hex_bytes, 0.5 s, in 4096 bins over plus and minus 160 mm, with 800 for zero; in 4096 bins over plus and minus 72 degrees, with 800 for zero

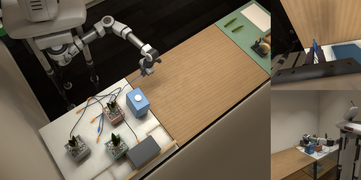R 104 1334 739, -18 98 -4, 58 7 -81, 13. Base. Camera 1465, 3 91 42, 100 -4 0

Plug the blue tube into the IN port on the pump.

AA983A8A17AD83680AFFF800800800
